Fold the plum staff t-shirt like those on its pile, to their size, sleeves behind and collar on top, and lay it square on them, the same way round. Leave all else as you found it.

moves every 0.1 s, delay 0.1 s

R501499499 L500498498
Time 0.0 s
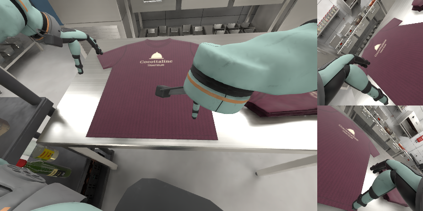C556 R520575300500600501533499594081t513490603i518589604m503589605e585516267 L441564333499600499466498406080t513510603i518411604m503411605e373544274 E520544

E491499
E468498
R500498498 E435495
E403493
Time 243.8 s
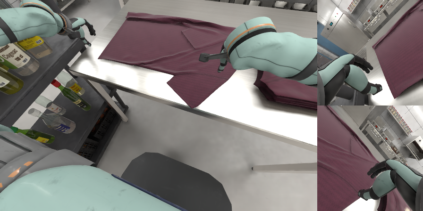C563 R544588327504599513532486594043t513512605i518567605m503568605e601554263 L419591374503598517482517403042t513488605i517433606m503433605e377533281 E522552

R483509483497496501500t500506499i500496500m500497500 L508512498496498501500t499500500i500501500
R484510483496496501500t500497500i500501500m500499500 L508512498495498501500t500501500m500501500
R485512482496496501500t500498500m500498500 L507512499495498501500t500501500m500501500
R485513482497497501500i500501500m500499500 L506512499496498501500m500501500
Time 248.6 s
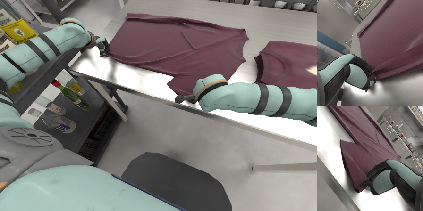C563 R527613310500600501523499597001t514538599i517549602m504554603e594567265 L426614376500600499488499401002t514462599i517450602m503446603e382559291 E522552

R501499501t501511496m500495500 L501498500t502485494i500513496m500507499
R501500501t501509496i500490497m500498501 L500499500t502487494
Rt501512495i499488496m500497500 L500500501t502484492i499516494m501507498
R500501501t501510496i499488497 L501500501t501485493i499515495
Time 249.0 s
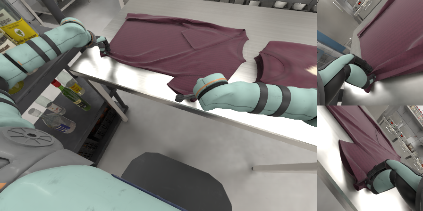C563 R528613311500600501523499597000t514539599i518550603m503548602e594568265 L427614377500600499488499401000t514462600i517450603m503448603e383560292 E522552

R501501501t502515493i499485495m500495499 L501500502t502482491i500517493m500509497
R501501501 L500501502
R501501501t503520489i500481492m501494498 Lt503478488i500519491m500510496
R501501501m501494498 L501501501
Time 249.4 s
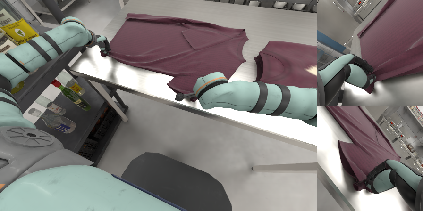C563 R528613312500600502523498597000t513539600i515549604m503546602e594568265 L427614378500600499488499401000t515463601i519451604m503449604e383561293 E522552

R501501502t504522488i501480491m501493498 L501501502i498520491m501510496
R501501502t503523487i500480490m500493497 L501500502t502477488
R501501501m500493497 Lt503477487m501511495
Rt503524486i499479490m500492496 L500501500i500521490
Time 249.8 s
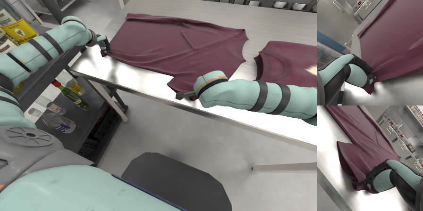C563 R528613313500600502523499597000t514539601i518548604m504545603e594568265 L427614379500600499488499401000t513463601i516451604m503450604e384561294 E522552

R500500500 Lt504476486
hold
Ri498479489 Lm500511495
Rt503524485
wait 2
R502495501 L500498500
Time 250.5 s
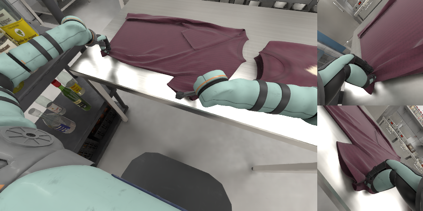C563 R528613314500600501523499597000t514539601i518548605m504544603e594567265 L427614379500600499488499401000t514463601i518451605m504450605e384561294 E522552

R503488504501500499500 L501495500501501500500
R503483508501501499500 L501493500502501500500
R503479509502501500500 L500491499
R505478509502501500500 L500491499502501500500i498522489
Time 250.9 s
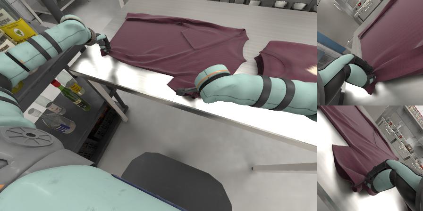C564 R529609315501600502524498597000t514539601i518548605m504544603e594565266 L427613379500600500487500401000t514463601i518451605m504450605e383560293 E522552

R507478511502501499500 L501492499
R507478514502501499500 L501492500502501500500
R507478515502501500500 L501492501502501500500
R508477516502501500500 L501493501502501500500
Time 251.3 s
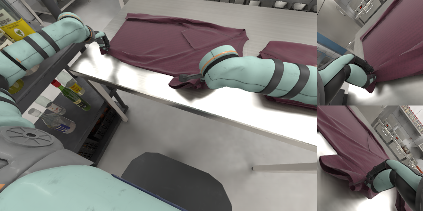C563 R531599321502600505525495597000t514539601i518548605m504544603e594559267 L427610380500600503486503401000t515463601i519451605m504450605e383559292 E522552

R508477516502501499500 L501493500m500512495
R508478516502501499500 L501493500501501500500
R508481516502501500500 L501494500502501500500
R508483516 L500495500502501500500t503475485m501512494
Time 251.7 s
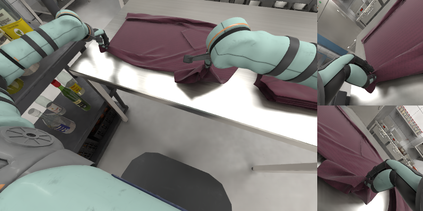C563 R535590329503600507527493596000t514539601i518548605m504544603e594554268 L427607381500600505484505401000t515463601i519451605m503450605e383558292 E522552

R507485514501501500500 L500495500
R506486513 L501496500
R505488511 L501497500501501500500
R503493505501500500500
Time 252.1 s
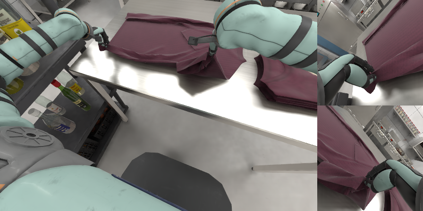C563 R538584336503600508528492596000t514539601i518548605m504544603e593551269 L427606381500600506483506402000t515463601i519451605m503451605e383558292 E522552

hold
hold
hold
hold
B507500500
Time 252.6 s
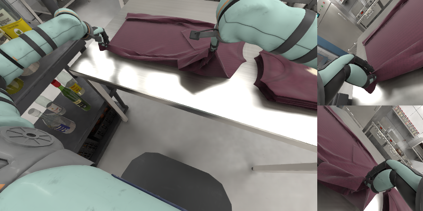C563 R538582338503600509528491596000t514539601i518548605m504544603e592550269 L427606381500600507482507402000t515463601i519451605m503451605e383558292 E522552

R500498499 B521500500
B534500501
L503503505499500500500 B543500501
B546500501
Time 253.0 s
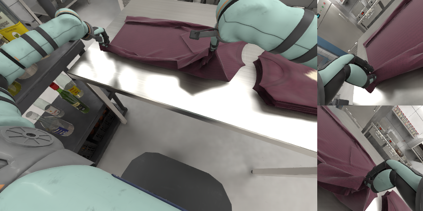C563 R539582339503600509528490596000t514539601i518548605m504544603e593551272 L428606383501600508482508402000t515463601i519451605m503451605e384559295 E522552

B543500501
R499495494 L499494494 B535500501
B521500500
hold
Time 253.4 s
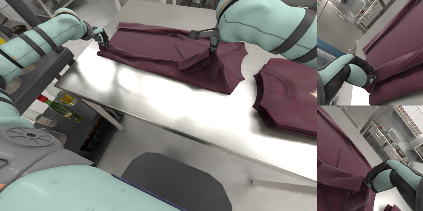C564 R538582337503600508528491596000t514539601i518548605m504544603e592549267 L427606380501600506482506402000t515463601i519451605m503451605e382557290 E522552

hold
hold
hold
hold
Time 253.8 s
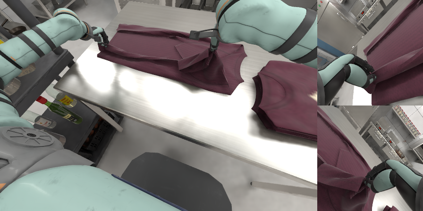C563 R538581338503600509528490596000t514539601i518548605m504544603e593550270 L428605381501600507482507402000t515463601i519451605m503451605e383558293 E522552

hold
hold
hold
hold
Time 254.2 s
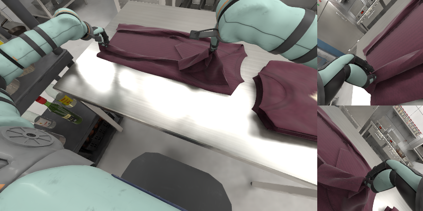C564 R538582338503600509528491596000t514539601i518548605m504544603e592550269 L427606381501600507482507402000t515463601i519451605m503451605e382558292 E522552

hold
hold
hold
hold
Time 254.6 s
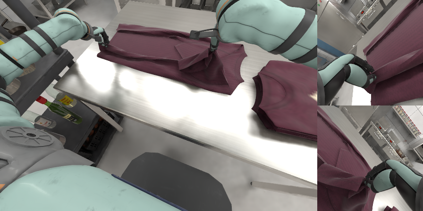C563 R538582338503600509528491596000t514539601i518548605m504544603e592550269 L428606381501600507482507402000t515463601i519451605m503451605e383558292 E522552

hold
hold
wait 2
R503501504 L501498499
R506504510499500500500 L501498500499500500500
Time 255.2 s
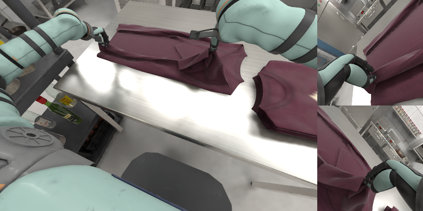C563 R538582338503600509528491596000t514539601i518548605m504544603e592550269 L428606381501600507482507402000t515463601i519451605m503451605e383558292 E522552

R507506514 L501499501498500500500
R508508516499500501500 L502499502498500500500
R508510517498499501500 L502499502498500501500
R509511517498499501500 L502500502498500501500
